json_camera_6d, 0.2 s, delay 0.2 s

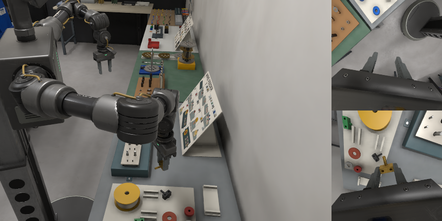R -11 206 991, -4 84 54, -47 -49 73, 36. L -359 -236 1516, -4 84 54, -77 32 -55, 50. Camera 1705, 4 -84 -54
{"right": {"position": [-0.011, 0.206, 0.991], "rotation": [-0.880, 0.228, -0.417, -0.474, -0.494, 0.729], "gripper": 0.036}, "left": {"position": [-0.359, -0.236, 1.516], "rotation": [0.633, 0.443, -0.634, -0.773, 0.317, -0.550], "gripper": 0.050}}

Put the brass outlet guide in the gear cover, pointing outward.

{"right": {"position": [-0.052, 0.191, 1.010], "rotation": [-0.699, 0.366, -0.614, -0.714, -0.409, 0.569], "gripper": 0.030}, "left": {"position": [-0.359, -0.236, 1.516], "rotation": [0.633, 0.443, -0.634, -0.773, 0.317, -0.550], "gripper": 0.050}}
